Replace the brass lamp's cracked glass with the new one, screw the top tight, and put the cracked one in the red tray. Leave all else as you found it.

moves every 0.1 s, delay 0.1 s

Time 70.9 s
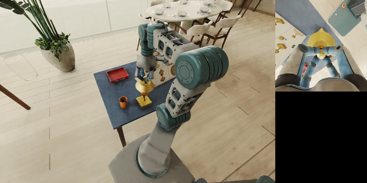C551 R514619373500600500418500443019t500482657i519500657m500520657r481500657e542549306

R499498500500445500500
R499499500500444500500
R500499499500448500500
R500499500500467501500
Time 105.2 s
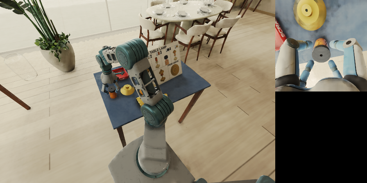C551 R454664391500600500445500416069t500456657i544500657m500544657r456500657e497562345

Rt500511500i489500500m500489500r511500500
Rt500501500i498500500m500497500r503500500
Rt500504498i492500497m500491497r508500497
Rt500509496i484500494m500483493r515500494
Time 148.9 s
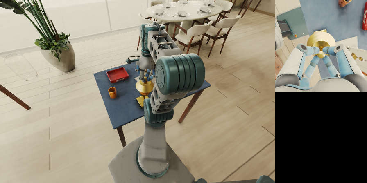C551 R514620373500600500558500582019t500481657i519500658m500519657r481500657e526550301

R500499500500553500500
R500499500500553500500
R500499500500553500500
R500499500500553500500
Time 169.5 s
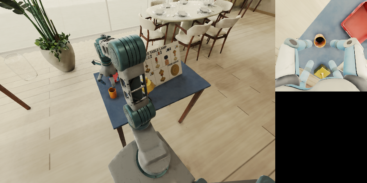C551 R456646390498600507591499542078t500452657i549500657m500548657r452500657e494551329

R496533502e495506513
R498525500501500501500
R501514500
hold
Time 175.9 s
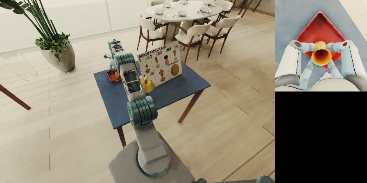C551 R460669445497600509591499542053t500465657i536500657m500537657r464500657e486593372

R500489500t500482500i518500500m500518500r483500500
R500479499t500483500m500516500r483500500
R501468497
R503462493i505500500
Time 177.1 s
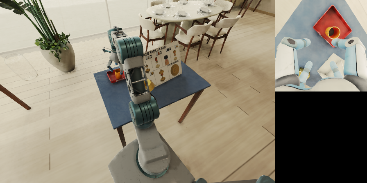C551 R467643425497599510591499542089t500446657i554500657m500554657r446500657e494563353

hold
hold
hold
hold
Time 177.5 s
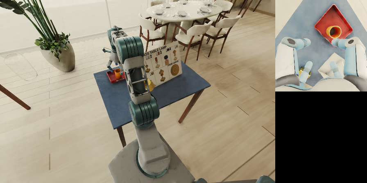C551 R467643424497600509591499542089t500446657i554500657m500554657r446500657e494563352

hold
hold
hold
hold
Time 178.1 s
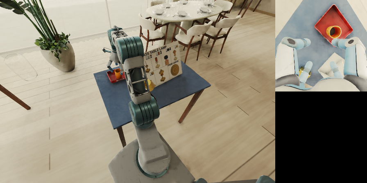C551 R467643424497600509591499542089t500446657i554500657m500554657r446500657e494563352

done
